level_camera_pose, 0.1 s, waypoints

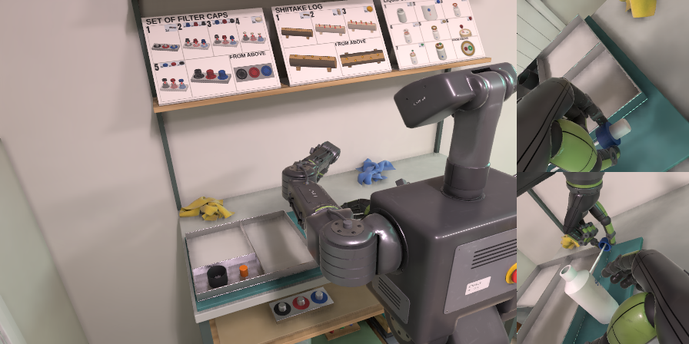R 227 593 895, -90 34 -28, -30 0 96, 88, tips 15 -4 124, 21 99 125, 4 99 125, -12 99 122, -28 99 105. L 98 616 1047, 0 100 0, 98 1 20, 14, tips 15 -26 124, 15 -66 125, 6 -44 63, -10 -41 57, -22 -41 51. Base. Camera 699, -4 41 91, 100 9 0
R557648474410534472470500596088t500500500i500500500m500500500r500500500l500500500 L524654512500600500598501520014t500500500i500500500m500500500r500500500l500500500 B500500500

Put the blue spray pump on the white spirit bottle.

R557648474410534472471500596088 L525654512500600500598500522001t502482495i503517495r500501500l501501501 B500501500
